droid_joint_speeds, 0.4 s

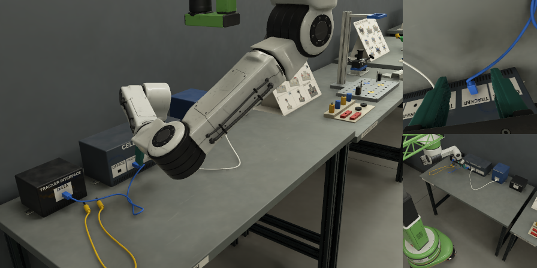R joints -74 55 92 108 -48 -80 -25, 789 74 102, 34 -4 -94, 12 99 0, 55. Torso joints 525. Base. Camera -76 805 629, 61 -70 -38, -76 -64 -5

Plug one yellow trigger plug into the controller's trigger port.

[-0.34, 0.17, 0.05, -0.34, -0.43, 0.32, 0.90, 0.42, -0.001, 0.000, 0.000, 0.000]
